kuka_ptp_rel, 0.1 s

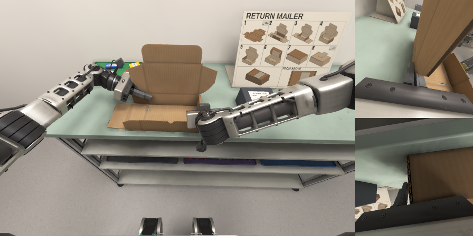R joints 83 27 -118 119 16 -82 -71, 467 -87 37, 79 -2 -61, -4 100 -8, 28. L joints 55 28 -53 50 -59 80 -91, 540 112 51, -8 -90 -42, -100 8 3, 3. Torso joints 427. Base. Head 0 52. Camera 115 0 443, 62 0 -78, 0 -100 0

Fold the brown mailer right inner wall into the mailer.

R: PTP_REL {A1 -0.09, A2 -0.12, A3 0.07, A4 0.02, A5 -0.05, A6 -0.35, A7 0.35}
R: GRIP(0.2)
L: GRIP(0.0)
